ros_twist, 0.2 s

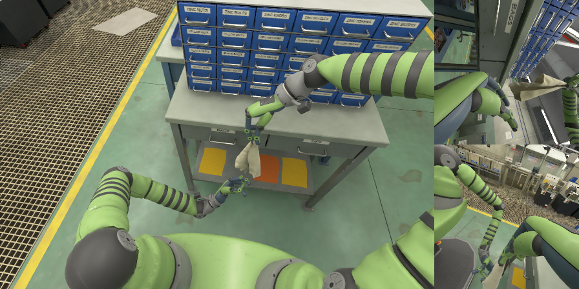R 449 -49 1013, -23 1 -97, 3 100 0, 0, tips 16 33 146, 14 46 146, 7 36 68. L 395 -48 757, -22 -71 67, -95 30 0, 19, tips 16 -17 147, 15 -66 144, 6 -36 77. Camera 44 11 1554, 56 9 -82, 15 -99 0

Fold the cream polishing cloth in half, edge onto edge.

right_twist: {linear: {x: 0.006, y: -0.002, z: 0.000}, angular: {x: 0.00, y: 0.00, z: 0.00}}
right_gripper: {position: 0.000}
right_thumb: {thumb_x: 0.000, thumb_y: 0.000, thumb_z: 0.000}
right_index: {index_x: 0.000, index_y: 0.000, index_z: 0.000}
right_middle: {middle_x: 0.000, middle_y: 0.000, middle_z: 0.000}
left_twist: {linear: {x: 0.000, y: 0.000, z: 0.000}, angular: {x: 0.00, y: 0.00, z: 0.00}}
left_gripper: {position: 0.019}
left_thumb: {thumb_x: 0.000, thumb_y: 0.000, thumb_z: 0.000}
left_index: {index_x: 0.000, index_y: 0.000, index_z: 0.000}
left_middle: {middle_x: 0.000, middle_y: 0.000, middle_z: 0.000}
